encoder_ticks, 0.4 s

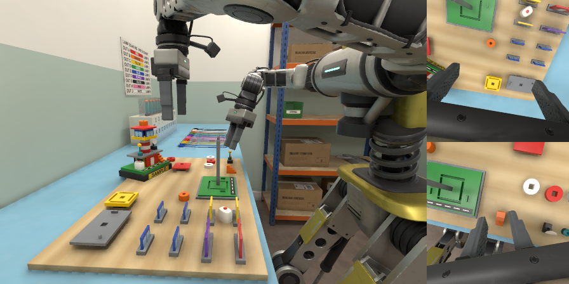R joints 95 56 -102 140 -113 72 62, 350 -144 112, 33 16 -93, 44 -90 0, 32. L joints 101 24 -85 85 -81 101 -117, 472 81 238, 0 0 -100, 0 100 0, 110. Torso joints 380. Base. Camera 349 543 274, 8 -97 -22, -100 -8 0
3129,2689,883,3642,758,2863,2752,32,3199,2317,1085,3014,1132,3192,714,110,380,0,0,2048

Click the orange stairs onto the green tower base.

3078,2604,843,3622,658,2942,3065,32,3202,2316,1086,3011,1134,3196,713,110,377,0,0,2048
